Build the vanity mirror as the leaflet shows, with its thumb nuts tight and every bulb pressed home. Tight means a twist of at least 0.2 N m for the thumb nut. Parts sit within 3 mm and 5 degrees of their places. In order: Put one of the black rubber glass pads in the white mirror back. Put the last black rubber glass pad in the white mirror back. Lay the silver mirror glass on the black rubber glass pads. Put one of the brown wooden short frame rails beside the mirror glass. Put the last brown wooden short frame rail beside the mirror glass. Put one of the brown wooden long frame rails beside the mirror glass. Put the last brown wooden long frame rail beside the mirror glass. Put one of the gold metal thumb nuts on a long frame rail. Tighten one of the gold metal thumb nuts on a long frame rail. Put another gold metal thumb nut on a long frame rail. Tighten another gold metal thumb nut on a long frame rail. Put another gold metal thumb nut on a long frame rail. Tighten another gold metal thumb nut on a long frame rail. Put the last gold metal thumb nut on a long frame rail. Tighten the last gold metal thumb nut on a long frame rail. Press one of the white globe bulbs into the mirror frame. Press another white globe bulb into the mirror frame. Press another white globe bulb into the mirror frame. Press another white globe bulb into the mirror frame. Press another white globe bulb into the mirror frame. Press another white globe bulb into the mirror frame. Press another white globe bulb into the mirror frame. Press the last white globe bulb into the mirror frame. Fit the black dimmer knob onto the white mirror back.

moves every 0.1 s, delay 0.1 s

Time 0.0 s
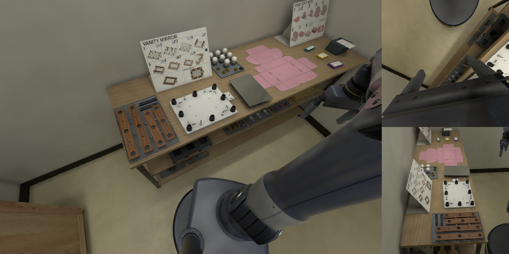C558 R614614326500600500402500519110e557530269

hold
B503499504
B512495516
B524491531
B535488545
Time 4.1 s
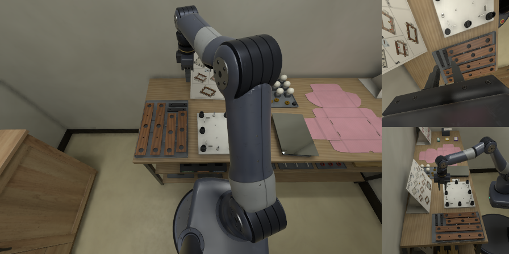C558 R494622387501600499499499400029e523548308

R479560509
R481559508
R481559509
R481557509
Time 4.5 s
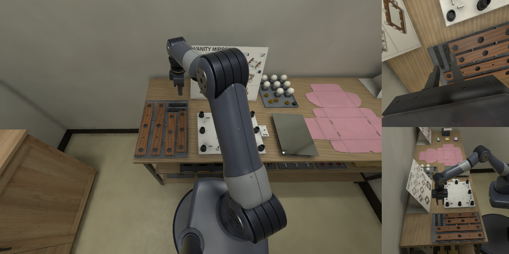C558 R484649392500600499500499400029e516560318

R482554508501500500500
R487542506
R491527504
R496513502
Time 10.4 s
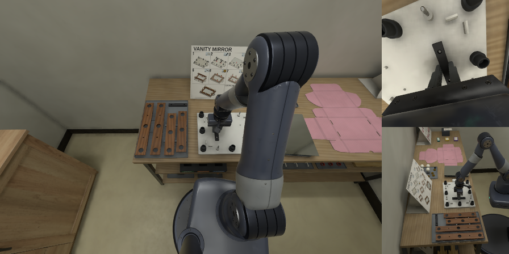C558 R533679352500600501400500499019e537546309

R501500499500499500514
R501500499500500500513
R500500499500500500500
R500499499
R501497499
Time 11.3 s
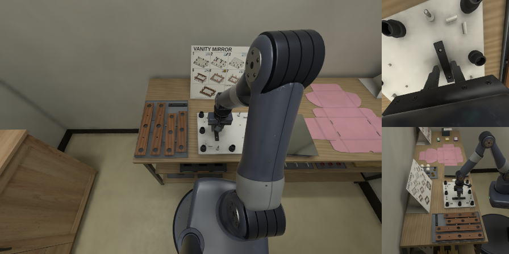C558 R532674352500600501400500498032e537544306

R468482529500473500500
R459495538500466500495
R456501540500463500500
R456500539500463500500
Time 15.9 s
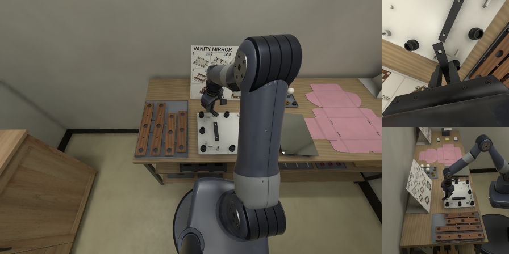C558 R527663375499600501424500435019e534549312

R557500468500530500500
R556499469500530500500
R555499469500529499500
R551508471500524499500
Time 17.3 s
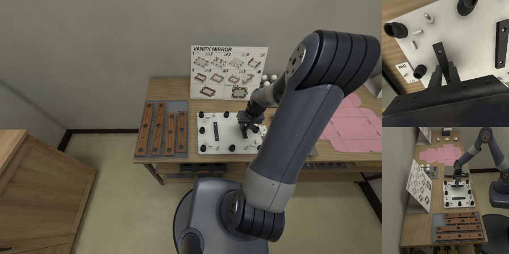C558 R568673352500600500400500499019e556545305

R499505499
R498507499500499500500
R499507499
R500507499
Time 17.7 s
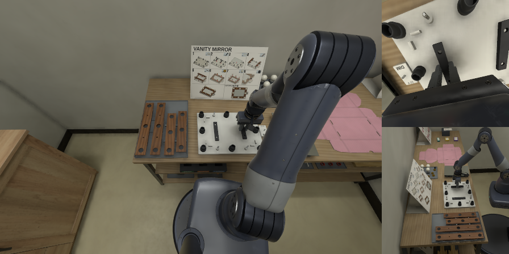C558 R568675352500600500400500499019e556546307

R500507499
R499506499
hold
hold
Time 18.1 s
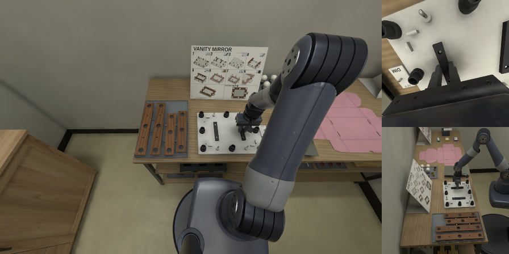C558 R567678352500600500400500498019e556547309

hold
hold
hold
R500500500
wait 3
R499499499500500500514
R499499499500500500513
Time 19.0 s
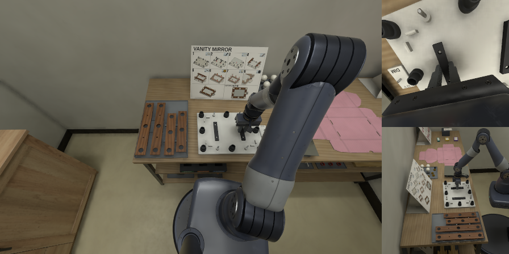C558 R567679352500600500400500498019e556548309

hold
hold
R501493499
R503482497500501501500
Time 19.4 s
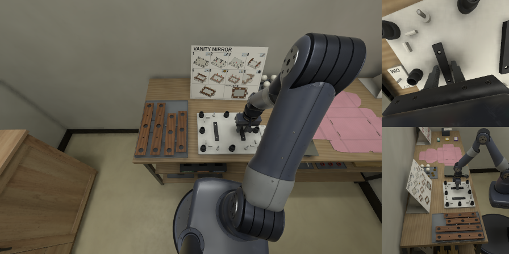C558 R567678352500600500400500498032e556548309

R508473491504505504500
R516468484510513509500
R523473478514520514486
R526486476517524517500
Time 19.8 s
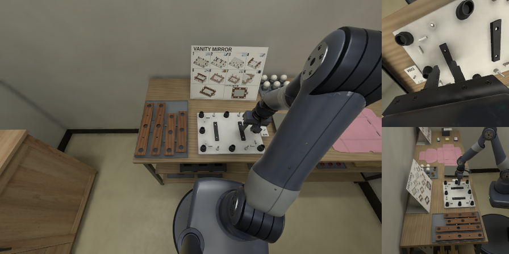C558 R572666347491599511401490512032e558541298

R527496476518525517500
R528498477518526517500
R528497477518526517500
R529495475519526517500
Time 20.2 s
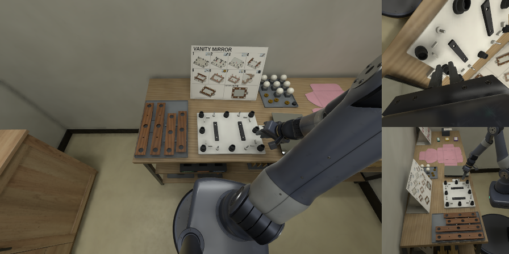C558 R584664337476587543418458540018e569537285

R531494475519526517500
R532495475519526517500
R533496474519526517500
R533495473519526517500
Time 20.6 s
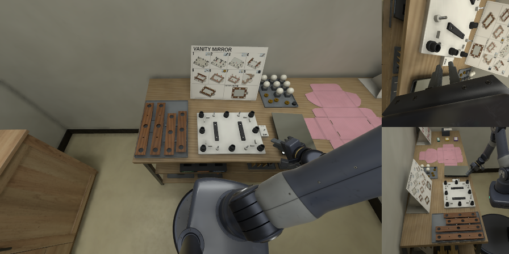C558 R598662326480564574453427550018e586542275

R532494474518526517500
R532495473518526518500
R528500476516521515500
R521507482510514509500
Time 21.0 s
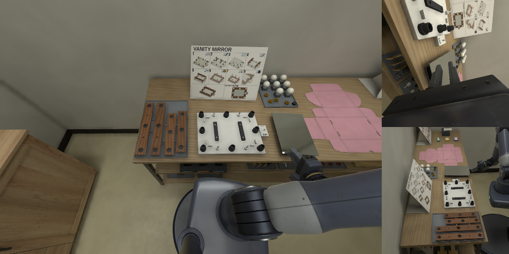C558 R612660314499537593493407537018e604552261

R512509489505508505500
R505505496
hold
hold
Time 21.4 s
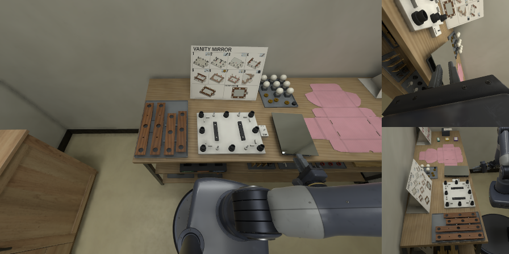C558 R617663310506531595503405531018e612560254

hold
hold
hold
R499500501
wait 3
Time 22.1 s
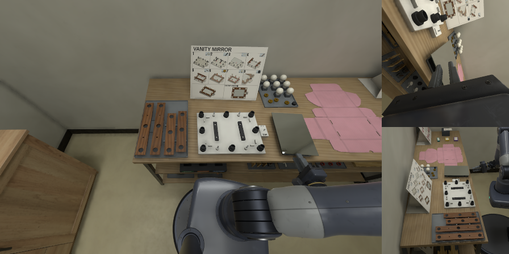C558 R617663310506531595502405531018e612560254

R502507502506501499500
R505516504512501499500
R508524506517501499500
R508526507519502498500
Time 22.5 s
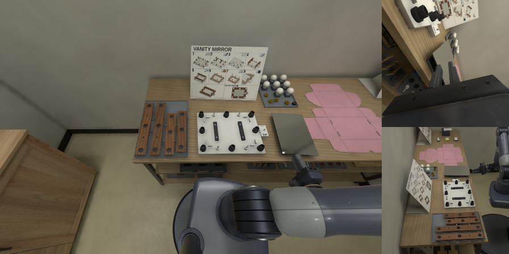C558 R618667311507519598502402519018e618569254

R506520510515502498500
R504511513509501499500
R502505516
R502502517
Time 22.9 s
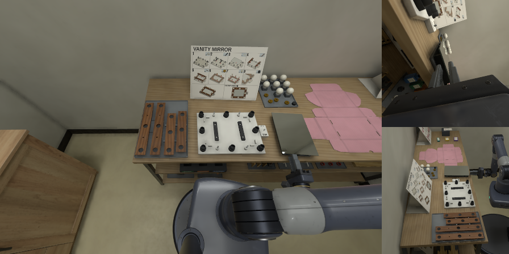C558 R621675316509500600500400500018e629591257

R501500516
R501499514500500500482
R501499508
R500499503
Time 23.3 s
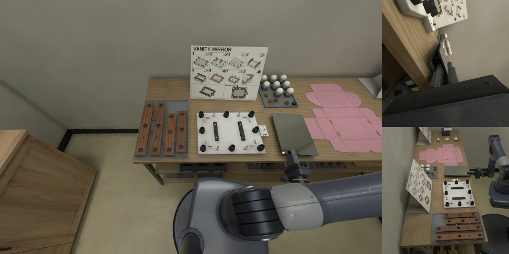C558 R622675323509500600500400500009e628592265

hold
hold
hold
R499490500
R499479500
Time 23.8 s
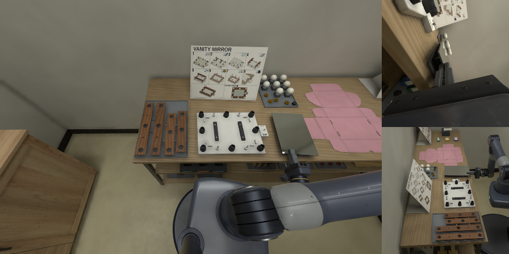C558 R622675323509500600500400500002e628591266

R498470499501498499500
R495468498501495498500
R489476497501488498500
R483486497500481498500
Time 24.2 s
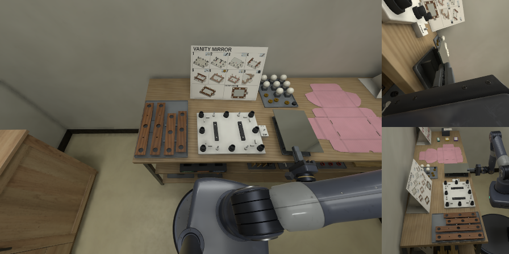C558 R621664323506502600500400502002e623579265

R481493498500478498500
R480495499500477498500
R481496501499477498500
R481496503499477497500
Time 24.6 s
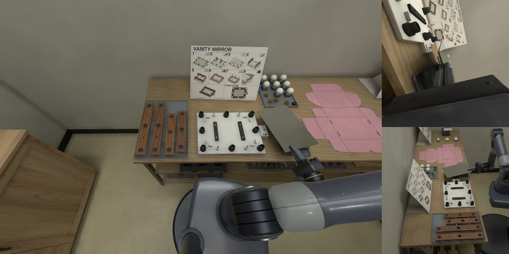C558 R613660322473505596497400504002e620574264

R480495505500477498500
R479495507500478499500
R479494510499478498500
R479494512499477498500
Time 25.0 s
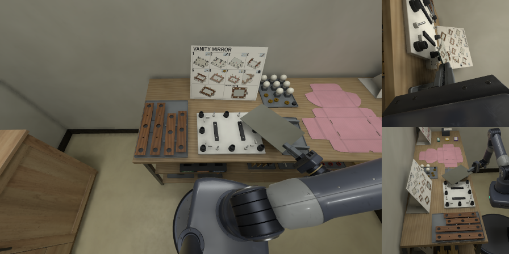C558 R604659324440509580492400505002e618572272

R478494513500477499500
R478495514500477499500
R476495516499477499500
R474495519499478499500
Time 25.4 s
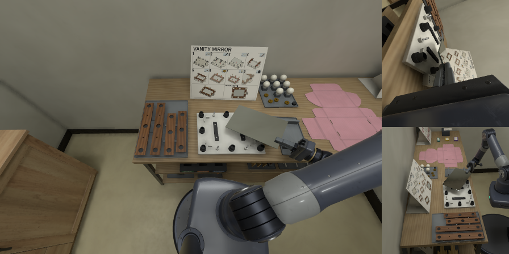C558 R595657329416514552486401504002e613571285

R472496520499478499500
R471496520499478499500
R470497520499479499500
R473500517499481500500
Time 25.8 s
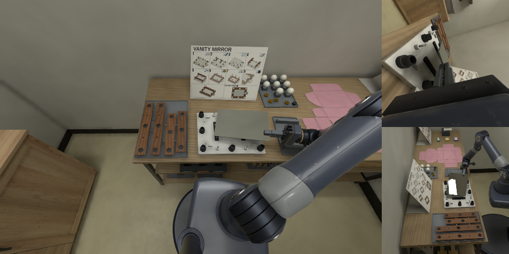C558 R583656338404518519482402502002e605572301

R482506510499488501500
R492512504500495501500
R498515501
R499514501501500502500
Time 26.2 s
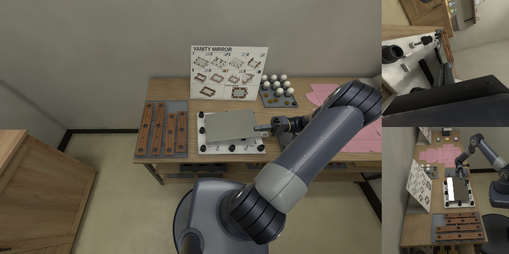C558 R575659343402520499480402501002e599576311

R500508500
hold
hold
R499498499501500502500
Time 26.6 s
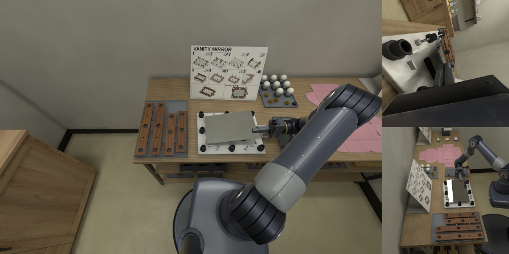C558 R575663343402520499480402500002e600580312

hold
R499499499
R500501497501501502500
R500503495502502502500
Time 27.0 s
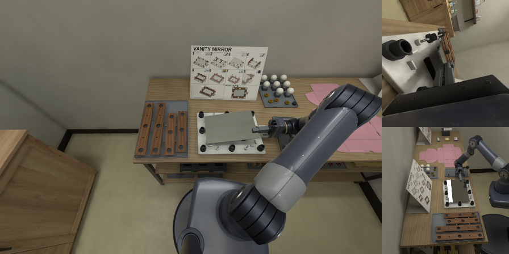C558 R574663343402519499481402500002e600580312

R500505495
R500505497
R500505499
R500505499
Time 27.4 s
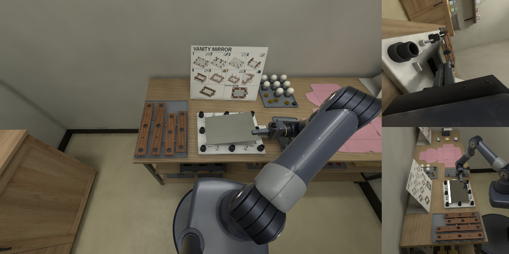C558 R575666342402518501482402499002e602582312

hold
hold
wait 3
R499498498
hold
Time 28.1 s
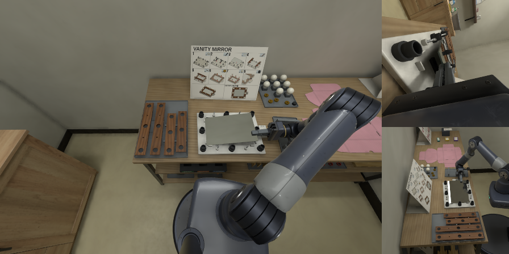C558 R575667342402518501482402499002e602583312

hold
hold
hold
R500499500500501500540
R500499500500501500540
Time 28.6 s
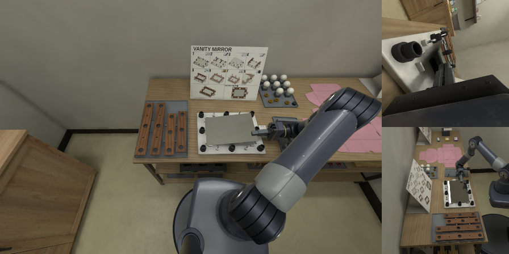C558 R575667342402519501481402499004e602583312

R500499499500500501540
R500499499500500501536
hold
hold
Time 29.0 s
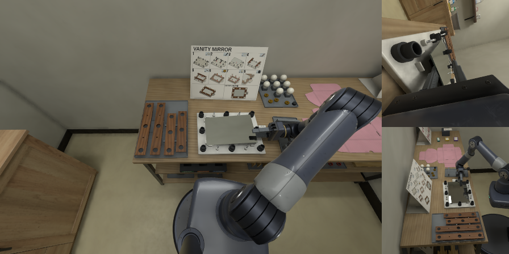C558 R575667342402518502482402500040e602583312

hold
hold
R499500499500500499500
R498502499500500494500
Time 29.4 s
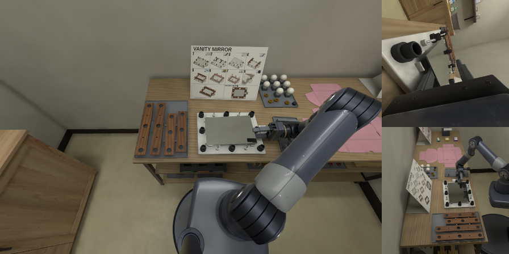C558 R575667342402518502482402500054e602583312

R497503500500500488500
R497504500500500485500
R497505499500500485500
R500504499500500487500
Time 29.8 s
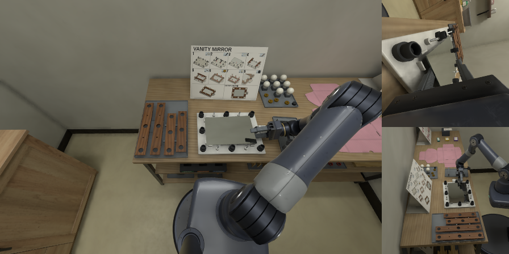C558 R574669342407538502462407500054e598574310

R504502499500500490500
R508501499500500495500
R510500499500500498500
R510499499
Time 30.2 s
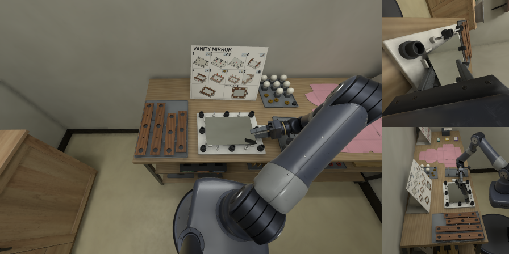C558 R576670342411546502454411500054e597571309

R509499499
R509500499
R509500499
R505499499
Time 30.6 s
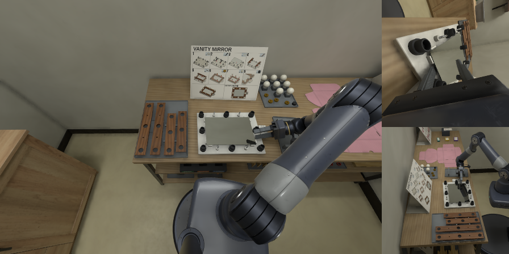C558 R580670342411546502454411500054e598572308

hold
hold
R500500500
R500498500
R497489500
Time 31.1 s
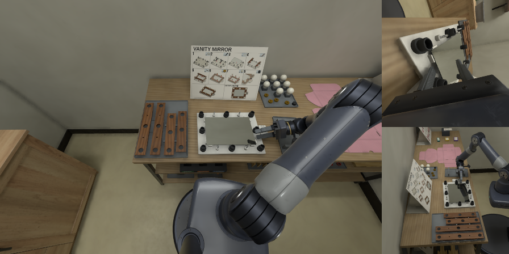C558 R581670342411546502454411500054e599573308

R490481500499499498500
R473480502498498492500
R455485505496497485480
R445493506494497481500
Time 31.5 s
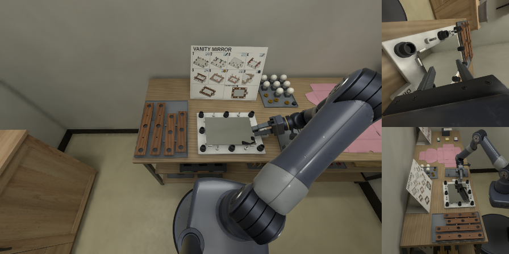C558 R573663343416554499446416501054e593565307

R442500506494497480500
R442503507494496479500
R445502506494496480500
R444501507494496480500
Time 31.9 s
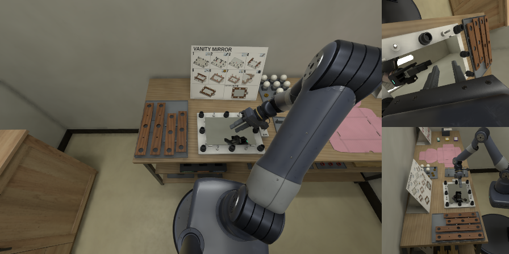C558 R548663346436576488423436504034e569550308

R443501508494496479500
R443501507494497479500
R443501505493497480500
R445501504494497480500
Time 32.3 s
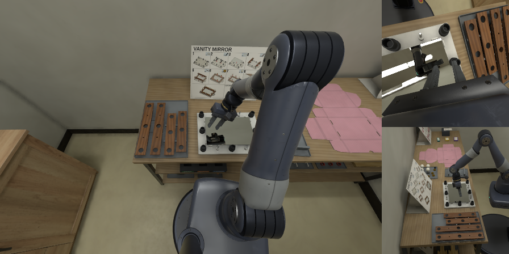C558 R523664349465591477406465504034e546546308

R445501505494496480500
R447504505494497482500
R453508505495498485500
R468512504497498491500
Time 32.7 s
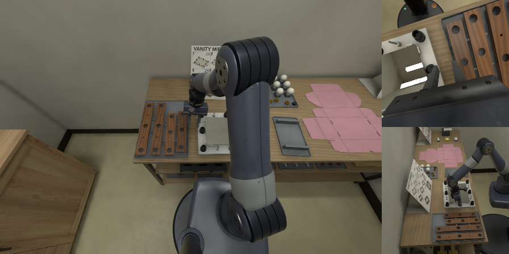C558 R499666351494594467400494501034e525550312

R482515503499499496500
R494510501
hold
hold
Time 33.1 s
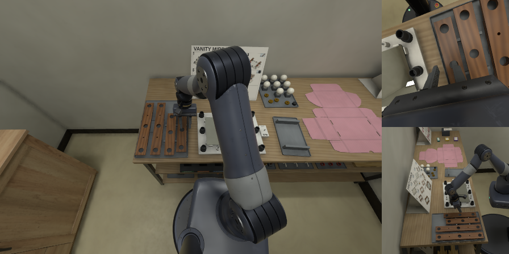C558 R492671352501594466400501499034e516558316

hold
hold
hold
R502499499
hold
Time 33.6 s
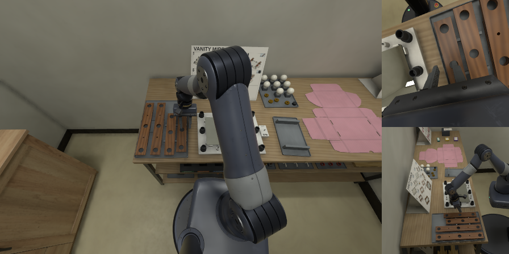C558 R492671352500594466400500499034e516557316

hold
hold
R501509500
R501518500
R501519500500501500500
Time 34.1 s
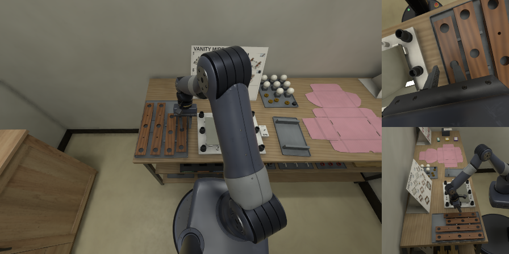C558 R492672352500594466400500499034e516558317

R502514499
R504508499
R506502499
R507499499
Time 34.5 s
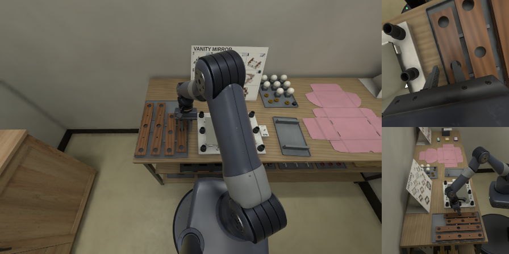C558 R493679352500594466400500500034e515562319

R506498499
R502492500502500500500
R497486500505500500523
R490485500514500500500
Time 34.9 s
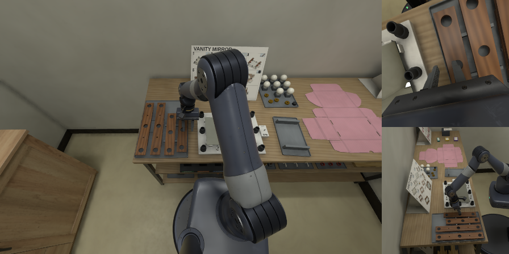C558 R494678352500594467400500500034e516560319

R485486502522500500500
R486488502521500500500
R490491501516500500500
R495495500509500501500
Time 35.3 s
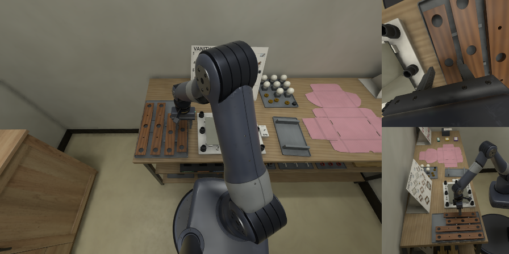C558 R489672354500600492400500500057e515551308

hold
hold
hold
hold
